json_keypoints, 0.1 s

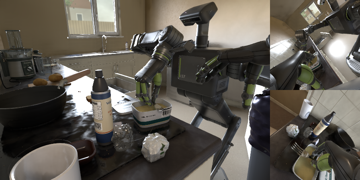R 522 143 243, -4 4 -100, 99 -14 -4, 2, tips 15 38 124, 24 54 126, 7 55 125, -11 42 56, -22 42 51. L 452 342 316, 0 -32 -95, 12 94 -31, 96, tips 15 12 123, 21 -106 124, 4 -107 125, -13 -107 122, -28 -104 103. Camera 856 514 445, -56 -77 -31, -80 60 -2
{"right": {"points": [526.4, 138.5, 363.1, 510.9, 144.5, 243.7, 532.5, 141.4, 242.8], "thumb": [15.3, 37.7, 124.1], "index": [24.3, 53.7, 125.5], "middle": [6.7, 55.3, 124.6], "ring": [-10.5, 42.4, 56.1], "little": [-21.9, 41.5, 51.4]}, "left": {"points": [451.3, 379.9, 429.8, 458.7, 396.5, 297.7, 444.4, 287.3, 334.2], "thumb": [15.2, 12.2, 122.7], "index": [21.0, -105.6, 124.2], "middle": [4.2, -106.7, 124.9], "ring": [-12.6, -106.9, 122.0], "little": [-28.0, -103.5, 102.7]}}

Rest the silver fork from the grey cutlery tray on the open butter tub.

{"right": {"points": [526.1, 138.0, 362.3, 511.5, 143.9, 243.0, 531.3, 141.1, 242.1], "thumb": [16.3, 46.7, 121.1], "index": [23.3, 49.7, 123.5], "middle": [5.7, 51.3, 122.6], "ring": [-10.3, 42.3, 56.2], "little": [-21.2, 40.7, 52.1]}, "left": {"points": [451.3, 379.9, 429.8, 458.7, 396.6, 297.8, 444.4, 287.4, 334.1], "thumb": [15.2, 12.1, 122.7], "index": [21.0, -106.3, 123.6], "middle": [4.4, -106.8, 124.8], "ring": [-12.6, -106.8, 122.0], "little": [-28.3, -104.7, 101.8]}}
